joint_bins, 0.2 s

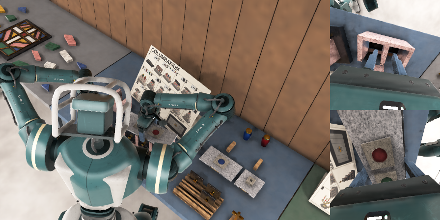R joints 114 36 -107 128 -76 77 17, 324 -106 128, 0 0 -100, -94 33 0, 94. L joints 121 45 -124 116 -75 71 32, 406 191 109, 0 0 -100, 50 87 0, 40. Torso joints 345. Base. Camera -551 -299 1308, 65 9 -75, 19 -98 4

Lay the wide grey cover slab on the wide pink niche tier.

127 128 127 128 127 127 128 194 128 128 128 128 128 128 128 93 128 128 128 128
